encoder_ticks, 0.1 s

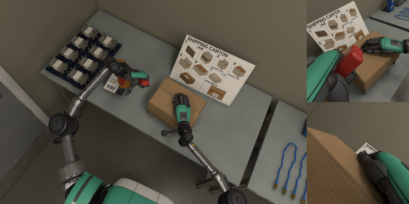R joints 80 31 -83 97 5 -40 74, 643 45 980, 57 29 -77, 68 35 64, 0, tips 39 97 91, 22 111 122, 4 114 124, -13 111 119, -30 106 101. L joints 97 51 -62 74 110 -82 4, 571 216 1128, -27 -38 -88, -85 52 4, 47, tips -11 26 110, 20 -36 69, 5 -36 68, -8 -30 66, -27 -62 112. Torso joints 232. Base. Camera 96 20 2122, 41 12 -91, 44 -90 8
2958,2402,1109,3152,2110,1597,2888,0,39,97,91,22,111,122,4,114,124,-13,111,119,-30,106,101,3148,2633,1344,2893,3298,1110,2094,47,-11,26,110,20,-36,69,5,-36,68,-8,-30,66,-27,-62,112,232,0,0,2048

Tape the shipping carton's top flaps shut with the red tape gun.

2962,2399,1103,3148,2122,1598,2881,0,38,97,92,24,105,125,4,109,125,-13,111,119,-30,107,101,3152,2621,1364,2869,3308,1144,2147,48,-11,26,110,20,-37,69,4,-36,67,-8,-32,63,-27,-60,112,232,0,0,2048
